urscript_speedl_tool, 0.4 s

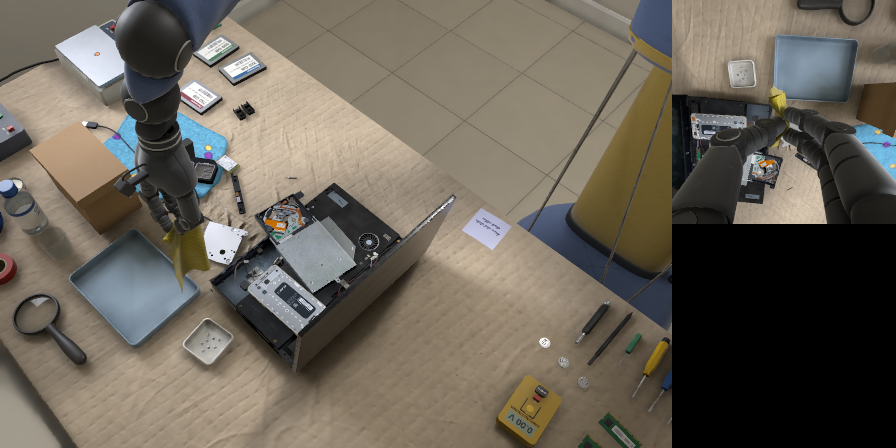R -268 812 545, -8 99 -10, -74 1 67, 0, tips 0 -9 177, 15 8 179, -15 9 179. Camera 1009, 0 83 55, 100 0 0

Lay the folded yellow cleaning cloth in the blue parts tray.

speedl(in_tool([0.139, 0.004, 0.054, 0.00, 0.00, 0.00]), a=5)
rq_move(254)
set_thumb([0.000, 0.000, 0.000])
set_index([0.000, 0.000, 0.000])
set_middle([0.000, 0.000, 0.000])
